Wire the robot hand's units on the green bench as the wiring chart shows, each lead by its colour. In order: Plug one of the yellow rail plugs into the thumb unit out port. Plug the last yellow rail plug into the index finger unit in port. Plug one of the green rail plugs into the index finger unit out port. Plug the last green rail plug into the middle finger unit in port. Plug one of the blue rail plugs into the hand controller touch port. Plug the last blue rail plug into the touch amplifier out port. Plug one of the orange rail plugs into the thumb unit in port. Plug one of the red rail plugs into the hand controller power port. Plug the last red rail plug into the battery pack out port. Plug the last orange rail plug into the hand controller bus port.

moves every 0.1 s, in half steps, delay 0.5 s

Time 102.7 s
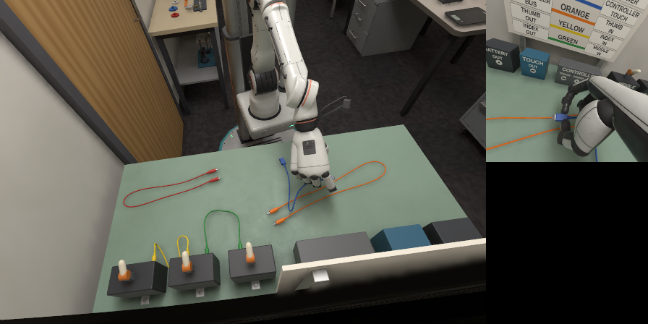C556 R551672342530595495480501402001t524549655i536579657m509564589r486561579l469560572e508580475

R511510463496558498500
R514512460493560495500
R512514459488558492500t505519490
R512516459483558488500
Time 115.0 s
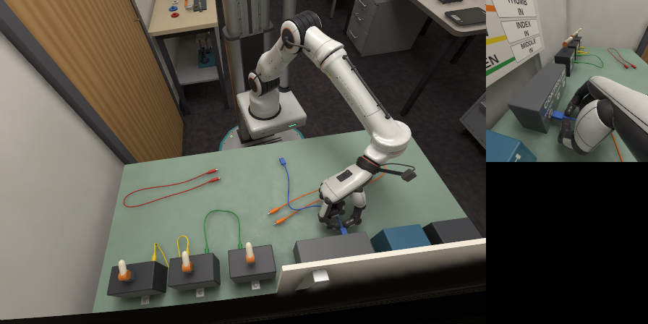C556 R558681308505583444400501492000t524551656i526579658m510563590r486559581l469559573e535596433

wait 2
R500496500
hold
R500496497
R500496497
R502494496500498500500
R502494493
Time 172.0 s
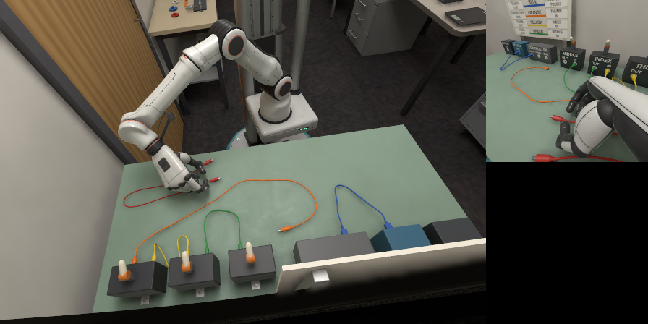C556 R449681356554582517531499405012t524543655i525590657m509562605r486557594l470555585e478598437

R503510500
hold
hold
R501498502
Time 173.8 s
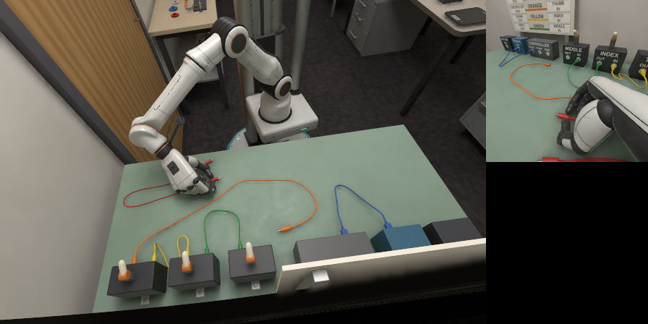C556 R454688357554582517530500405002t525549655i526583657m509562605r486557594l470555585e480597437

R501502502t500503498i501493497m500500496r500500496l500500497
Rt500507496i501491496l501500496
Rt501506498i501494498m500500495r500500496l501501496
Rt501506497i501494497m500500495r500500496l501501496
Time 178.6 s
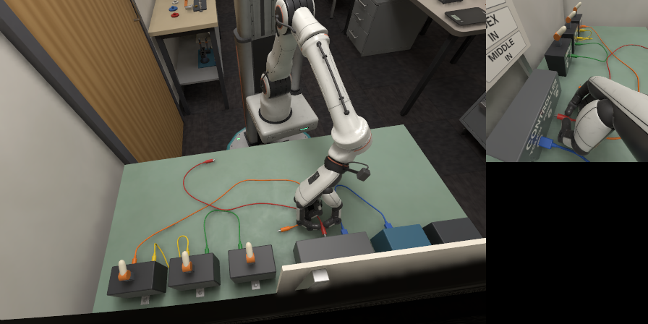C556 R544679307526581447404526492000t524552654i526579657m509564589r486561579l469559572e530585441

hold
hold
hold
R499498498
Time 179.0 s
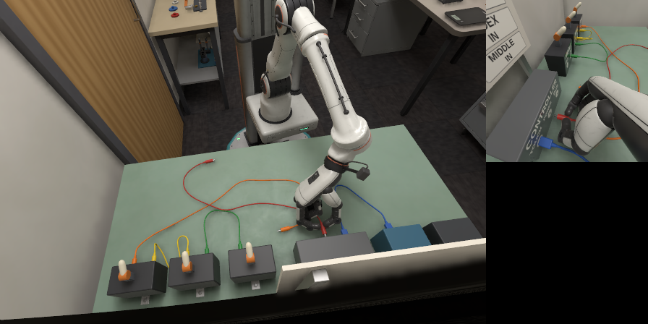C556 R544679307526580447404526492000t524552655i526579657m509563591r486560581l469559573e530585441

R498498494
R498500491
R498498491
R496498493
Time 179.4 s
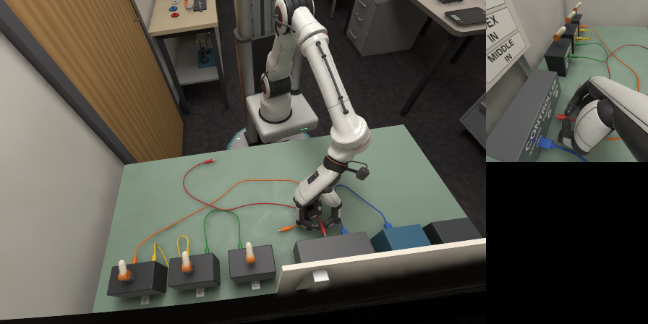C556 R544679307526580447404526492000t524552655i526579657m509563591r486560581l469558574e530585441

R498498494
R501498494
R501498494
R499498496
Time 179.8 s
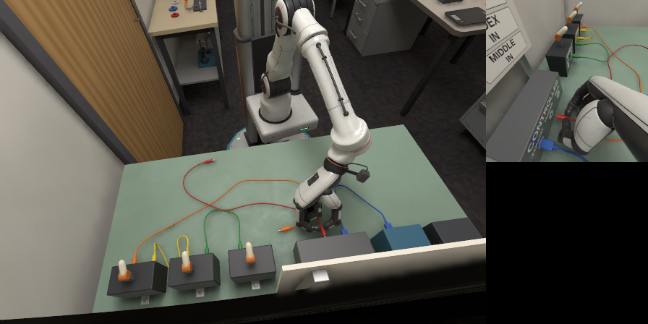C556 R544680305526580447404526492000t524552655i526579657m509563591r486560581l469558574e530585440

R499498496500500500500
R499498496t501503498m500500501r500500501
R500498497t502504498i501496498m500501500r500501500
Rt502505498i501495498m500501499r499501499l500501499
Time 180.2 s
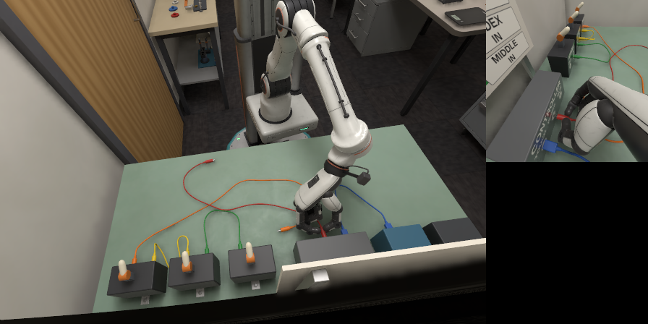C556 R544680303526581447404526492000t524552655i526579657m509563591r486560581l469558574e530586438

Ri501494497m500501498r499501498
Rt502506497
Rt502507497i501493496r500501498
Rt503512494i502488493r500500499
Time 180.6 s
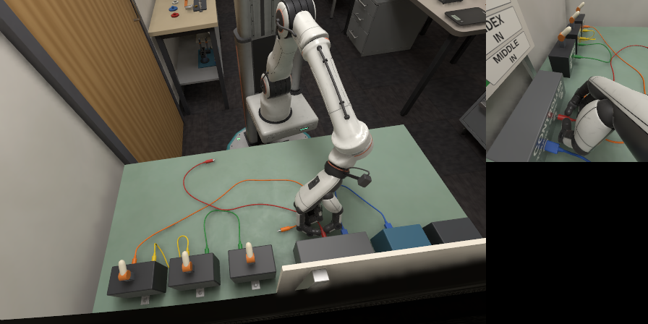C556 R544680303526581447404526492000t524552654i526579657m509563592r486560582l469558574e530586438

Rt503517492i503484491
Ri503484490
R500496500t503517492i502483490m500500499
R502494499i500482489
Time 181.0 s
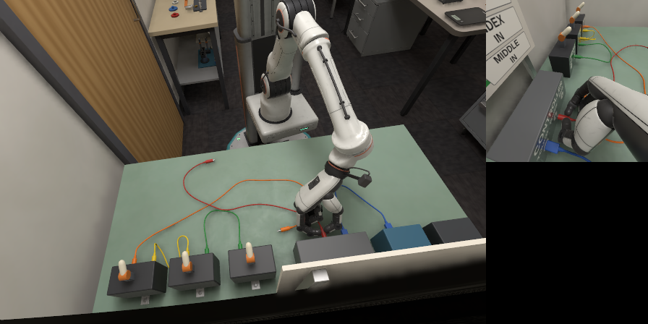C556 R544680303526581447404526492000t524552654i526579657m509564590r485561580l469559573e530586438

R502496499i500482489l501500499
R499498498t504515492i504484490r500501499
R500496497t505517491i504482489
R501496494t503517491
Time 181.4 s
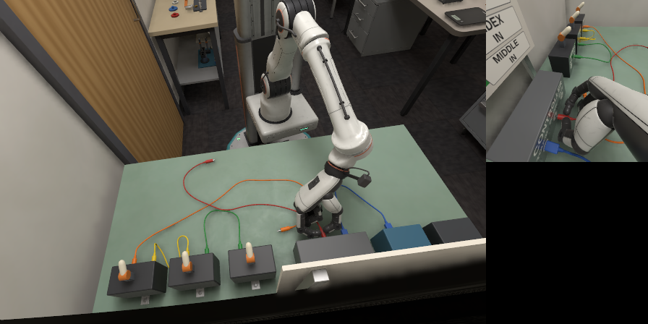C556 R544680303526581447404526492000t524553654i529579657m509564590r486561580l469559573e530586438

R504496492
R501498494t505517491
R502496493
R502496490
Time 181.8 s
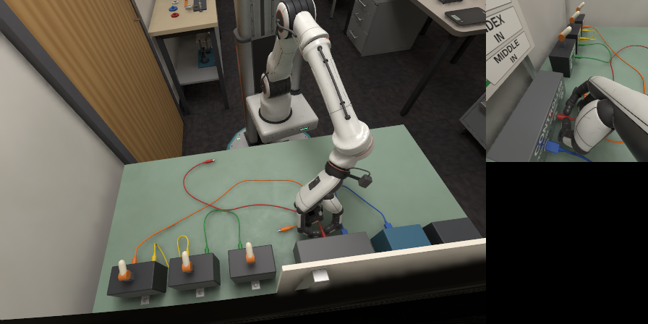C556 R544679302526581447404526492000t524553654i531579657m509564589r486561579l469559572e531586437

R504496489
R503496487
R503496487
R504496486
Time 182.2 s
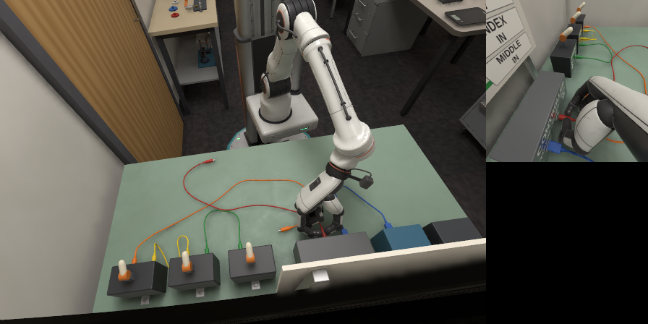C556 R544679301526581447404526492000t523553654i526579657m510564589r486561579l469559572e531587436

R503496487
R502496490
R502496490
hold
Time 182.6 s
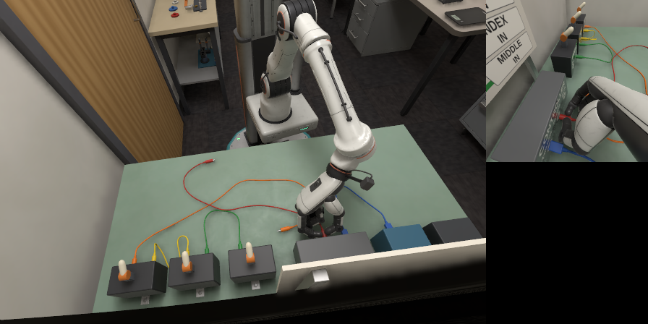C556 R544679300526581447404526492000t523553654i526579657m510564589r486561579l469559572e531587435

hold
R501496494
R500496500
R500496503
R498498507
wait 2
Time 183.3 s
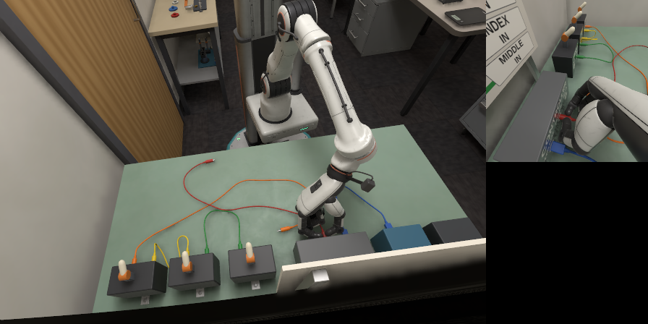C556 R544679300526581447404526493000t523553654i526579657m510564589r486561579l469559572e531587435

hold
Rt502509496i502491495
Rt499500500i500499500
Rt500499500i500501500
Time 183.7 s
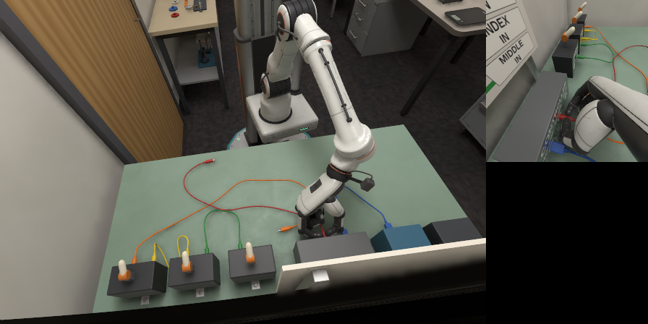C556 R544679300526580447404526492000t524552655i526579657m510564589r486561579l469559572e531587436

R498498504t500498500i500502500
Rt500497500i499503500
Rt500497500i499503500
Rt500492500i499509500m500498506r500498505l501498505
Rt500495500i499507499m500499508l500498504
Rm499499508r500497510l501497508
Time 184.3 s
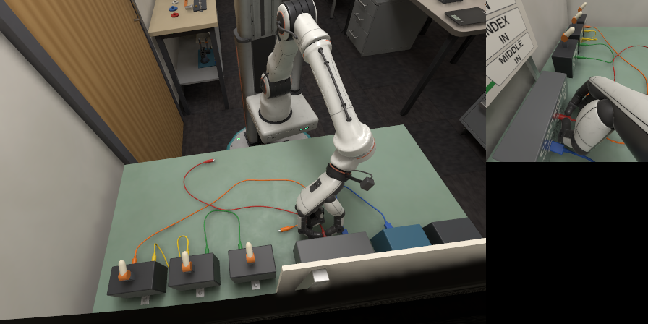C556 R544679300526581447404526492000t524551655i526580657m510564589r486561579l469559572e531587436

Rm499500509r500499506l500499504
Rm499499508r500500505
Rm500499505r500500503l500500502
Rm500500503r500500503
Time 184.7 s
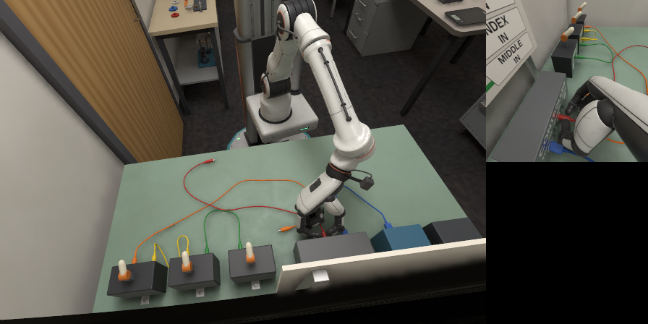C556 R544679301526581447404526492007t524546655i525586657m510563592r486560582l469558574e531587436

Rl501500502
Rr500499502l501500502
Rl501500502
Rl500500502
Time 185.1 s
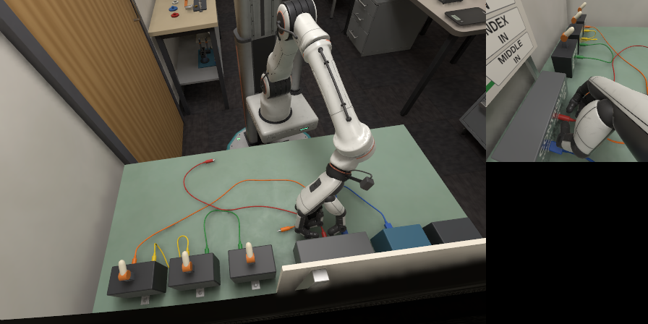C556 R544679301526581447404526492010t524544655i525590657m509561603r486559590l469556580e531587436

R498486507t500499500i500501500r500500501
R497464515500498500500
R484448531501492502500l501499501
R463446546500482503500t500499500
R439458555498474504500
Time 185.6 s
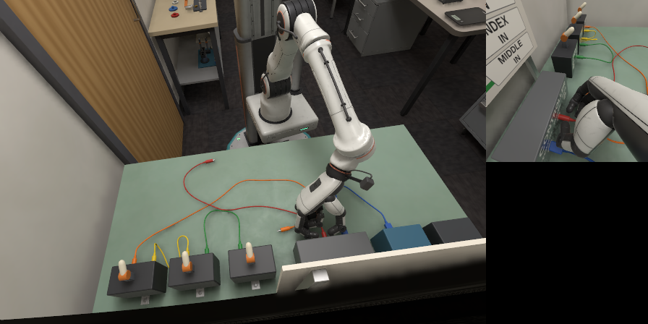C556 R544679301526581447404526492010t524544655i525590657m509561605r486557593l470556583e531587436

R423478561499470506500
R415496560499466506500
R412502560499462506500
R420504553499464506500
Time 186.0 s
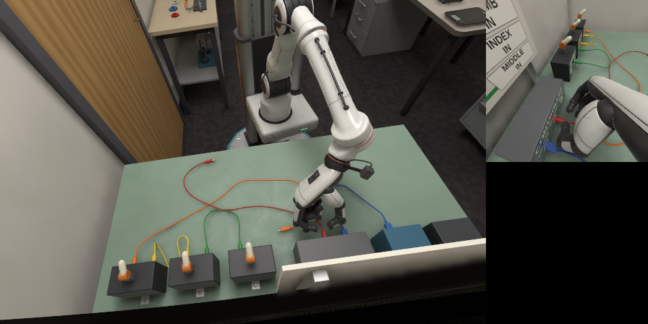C556 R541670307529581449404525486012t524543655i525591657m509562605r486557594l470555585e527583445

R435504543499470506500
R445504537499474506500
R450502534498476504500
R453502531498476504500
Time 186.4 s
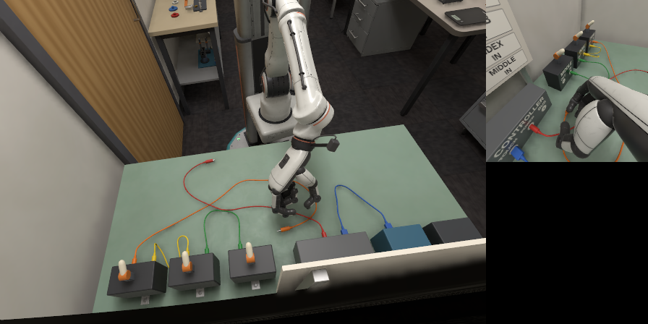C556 R524668320538582457411521461012t524543655i525591657m509562605r486557594l470555585e521580464

R455502530498476504500
R455502530498476504500
R457502530498478504500
R455502530498476504500
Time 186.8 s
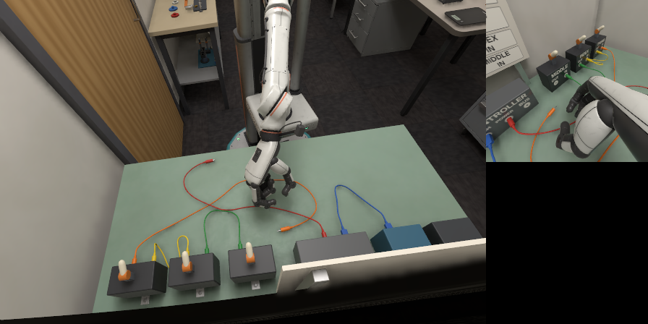C556 R511669328544582465420518442012t524543655i525591657m509562605r486557594l470555585e521580472

R453502531498474504500
R453504531497472503500
R448504535497470503500
R439504540495466504500
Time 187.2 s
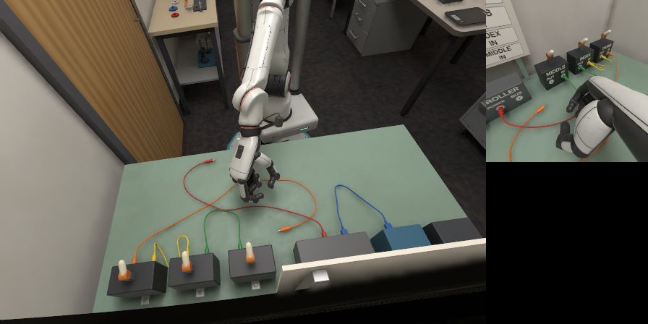C556 R502670335548583472431516429012t524543655i525591657m509562605r486557594l470555585e522580474

R432504543495462504500
R424506547495458504500
R418506552495456504500
R415506557494454502500
